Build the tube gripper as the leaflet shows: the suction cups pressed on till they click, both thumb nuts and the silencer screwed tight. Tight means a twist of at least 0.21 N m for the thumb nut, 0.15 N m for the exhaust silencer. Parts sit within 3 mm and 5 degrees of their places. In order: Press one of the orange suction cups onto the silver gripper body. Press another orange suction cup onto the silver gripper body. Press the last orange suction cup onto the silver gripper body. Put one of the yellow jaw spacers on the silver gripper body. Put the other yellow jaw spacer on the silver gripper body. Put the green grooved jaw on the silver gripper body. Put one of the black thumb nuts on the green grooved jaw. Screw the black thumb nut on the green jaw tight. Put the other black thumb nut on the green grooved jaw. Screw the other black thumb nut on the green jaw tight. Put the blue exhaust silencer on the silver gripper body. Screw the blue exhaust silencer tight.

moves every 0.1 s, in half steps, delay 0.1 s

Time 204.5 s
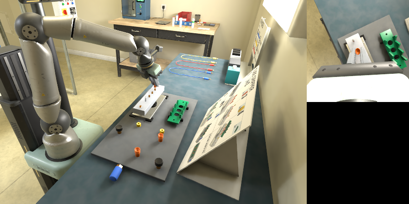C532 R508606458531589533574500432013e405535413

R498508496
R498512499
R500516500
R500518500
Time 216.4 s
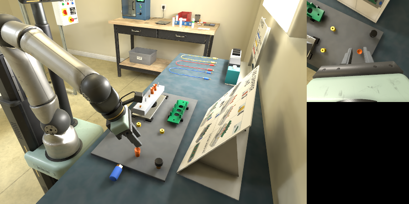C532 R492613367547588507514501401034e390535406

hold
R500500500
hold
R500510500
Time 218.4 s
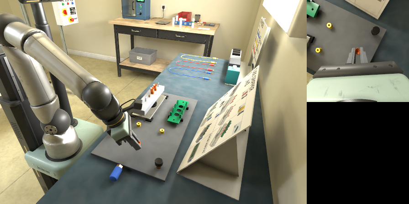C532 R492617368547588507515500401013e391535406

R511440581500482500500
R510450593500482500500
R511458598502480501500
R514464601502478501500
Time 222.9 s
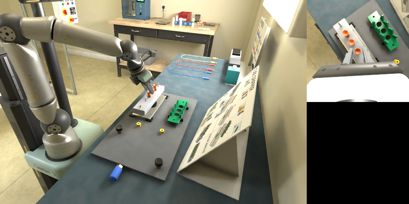C532 R501606441537588529561500421030e392535408

R525488424500506500500
R529502409501508498500
R528516406501508498500
R529526409498506499500
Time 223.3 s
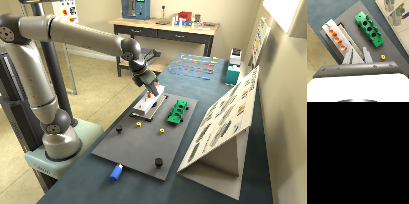C532 R506601425539588527557500418030e394535408

R529534412498506499500
R527542418501508498500
R525552424501508498500
R519556442500506500500
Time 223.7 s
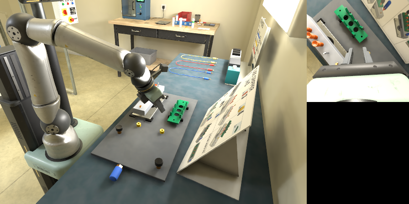C532 R512609405541588526553500415030e403534408

R510550467500504500500
R502536487
R498516496498502499500
R500502500
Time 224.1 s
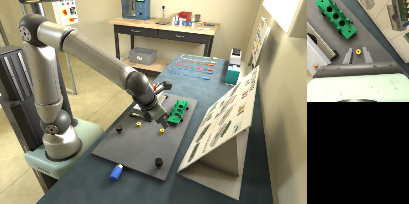C532 R515619396542587525550501413030e410535409

hold
hold
hold
R500516500
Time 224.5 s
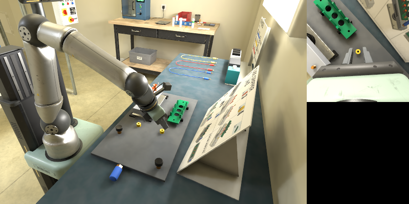C532 R515620396542587524549500413030e410535409

R497532500
R497536500
R500530500
R500518500
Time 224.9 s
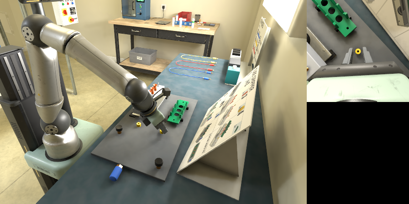C532 R515626396542587524549500413030e412535409

hold
hold
R500500500500500500481
hold
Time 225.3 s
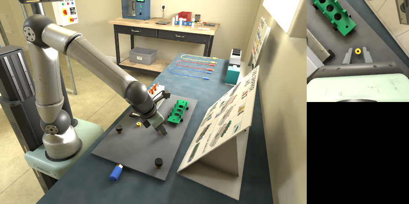C532 R515627396542587524549500413030e413535409

hold
hold
R500498500
R500482500500500500493
R500462503500498500504
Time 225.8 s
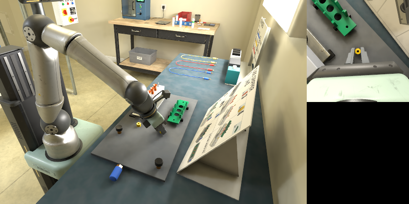C532 R514627396542587524549500413017e413535409

R499444522500494500500
R499436542500492500500
R497438563500492500500
R497446580502490501500
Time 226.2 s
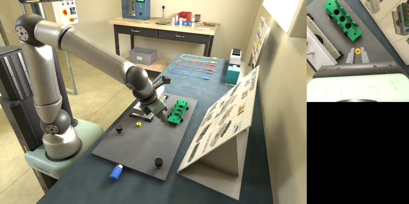C532 R514614403542587525553499415017e408535409

R497456590502488501500
R497464593500488500500
R496472598500488500500
R496476598500488500500
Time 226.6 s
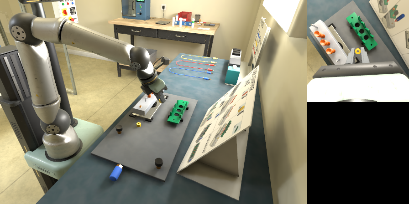C532 R513605423539588529560500420017e403534410

R496482598500488500500
R495486599501488498500
R496490602503488500500
R497494600500488500500
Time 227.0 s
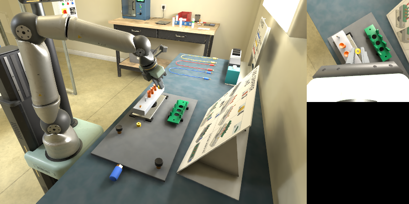C532 R513601443536588532567500425017e403534411

R497500593500488500500
R496508585500490500500
R497516558500494500500
R499522532
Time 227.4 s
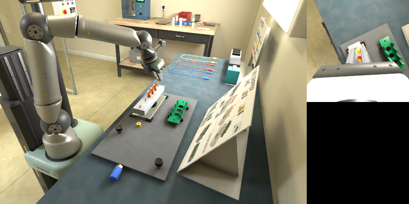C532 R512602465533588535573500432017e408535414

R502514511
R500506503
hold
hold
R498504499
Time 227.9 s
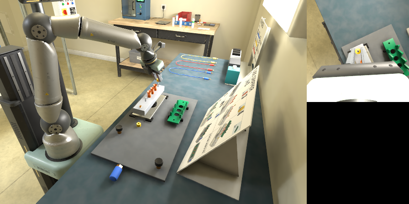C532 R512605468533588535573500432017e410535415

R500508497
R501512498
R500514500
R500520500
